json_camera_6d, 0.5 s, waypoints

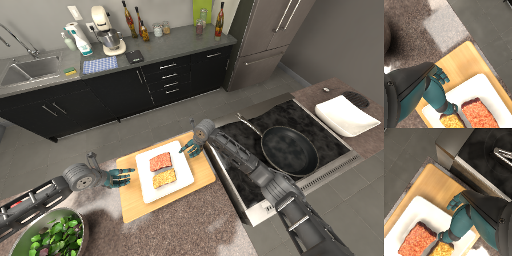R -37 132 704, -73 59 34, 55 22 80, 69, tips 15 8 124, 21 89 125, 5 96 125, -12 84 121. L -313 230 642, 72 4 69, 56 -62 -55, 64, tips 15 -8 124, 21 -86 126, 4 -90 126, -12 -86 121. Base. Head -3 58. Camera 764, 0 -52 -85
{"right": {"position": [-0.037, 0.132, 0.704], "rotation": [-0.398, -0.778, 0.485, 0.552, 0.219, 0.805], "gripper": 0.069, "thumb": [0.015, 0.008, 0.124], "index": [0.021, 0.089, 0.125], "middle": [0.005, 0.096, 0.125], "ring": [-0.012, 0.084, 0.121]}, "left": {"position": [-0.313, 0.230, 0.642], "rotation": [-0.404, -0.783, 0.473, 0.560, -0.621, -0.549], "gripper": 0.064, "thumb": [0.015, -0.008, 0.124], "index": [0.021, -0.086, 0.126], "middle": [0.004, -0.090, 0.126], "ring": [-0.012, -0.086, 0.121]}, "base": [0.000, 0.000, 0.000], "head": [-0.045, 1.019]}

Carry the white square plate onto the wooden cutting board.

{"right": {"position": [-0.012, 0.087, 0.652], "rotation": [-0.399, -0.777, 0.486, 0.552, 0.220, 0.805], "gripper": 0.062, "thumb": [0.015, 0.008, 0.124], "index": [0.021, 0.086, 0.126], "middle": [0.004, 0.085, 0.126], "ring": [-0.012, 0.086, 0.121]}, "left": {"position": [-0.337, 0.202, 0.579], "rotation": [-0.402, -0.783, 0.475, 0.559, -0.621, -0.550], "gripper": 0.063, "thumb": [0.015, -0.008, 0.124], "index": [0.021, -0.086, 0.126], "middle": [0.004, -0.086, 0.125], "ring": [-0.012, -0.087, 0.122]}, "base": [0.000, 0.000, 0.000], "head": [-0.044, 1.019]}
